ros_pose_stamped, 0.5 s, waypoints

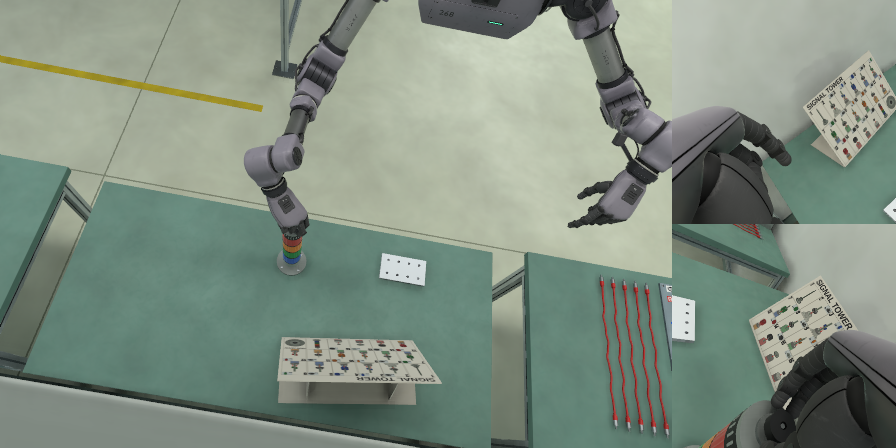R 542 -348 321, 1 -1 -100, 62 79 -1, 28, tips 15 26 124, 22 69 126, 5 68 125, -11 40 66, -27 38 59. L 480 324 554, -8 -24 -97, -97 23 3, 48, tips 15 -3 124, 24 -90 126, 5 -43 74, -11 -40 66, -27 -38 59. Base. Camera 1040 -267 1452, -42 3 -91, -15 98 10
right_pose: {position: {x: 0.5416, y: -0.3484, z: 0.3211}, orientation: {x: 0.326, y: 0.945, z: -0.005, w: 0.005}}
right_gripper: {position: 0.0281}
right_thumb: {thumb_x: 0.0151, thumb_y: 0.0255, thumb_z: 0.1242}
right_index: {index_x: 0.0224, index_y: 0.0688, index_z: 0.1257}
right_middle: {middle_x: 0.0050, middle_y: 0.0684, middle_z: 0.1253}
right_ring: {ring_x: -0.0113, ring_y: 0.0400, ring_z: 0.0657}
right_little: {little_x: -0.0270, little_y: 0.0376, little_z: 0.0592}
left_pose: {position: {x: 0.4799, y: 0.3244, z: 0.5543}, orientation: {x: 0.616, y: -0.777, z: 0.069, w: 0.109}}
left_gripper: {position: 0.0483}
left_thumb: {thumb_x: 0.0151, thumb_y: -0.0032, thumb_z: 0.1242}
left_index: {index_x: 0.0244, index_y: -0.0896, index_z: 0.1257}
left_middle: {middle_x: 0.0050, middle_y: -0.0433, middle_z: 0.0743}
left_ring: {ring_x: -0.0113, ring_y: -0.0402, ring_z: 0.0658}
left_little: {little_x: -0.0271, little_y: -0.0378, little_z: 0.0591}
base: {forward: 0.0000, left: 0.0000, turn_left: 0.000}

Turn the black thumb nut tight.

right_pose: {position: {x: 0.5423, y: -0.3487, z: 0.3221}, orientation: {x: -0.140, y: 0.990, z: 0.000, w: 0.001}}
right_gripper: {position: 0.0278}
right_thumb: {thumb_x: 0.0151, thumb_y: 0.0257, thumb_z: 0.1242}
right_index: {index_x: 0.0221, index_y: 0.0689, index_z: 0.1257}
right_middle: {middle_x: 0.0050, middle_y: 0.0685, middle_z: 0.1253}
right_ring: {ring_x: -0.0115, ring_y: 0.0401, ring_z: 0.0654}
right_little: {little_x: -0.0274, little_y: 0.0377, little_z: 0.0587}
left_pose: {position: {x: 0.4799, y: 0.3245, z: 0.5544}, orientation: {x: 0.616, y: -0.777, z: 0.069, w: 0.109}}
left_thumb: {thumb_x: 0.0152, thumb_y: -0.0035, thumb_z: 0.1242}
left_index: {index_x: 0.0245, index_y: -0.0893, index_z: 0.1257}
left_middle: {middle_x: 0.0050, middle_y: -0.0433, middle_z: 0.0744}
left_ring: {ring_x: -0.0115, ring_y: -0.0402, ring_z: 0.0651}
left_little: {little_x: -0.0273, little_y: -0.0379, little_z: 0.0589}
base: {forward: -0.0001, left: 0.0000, turn_left: 0.000}
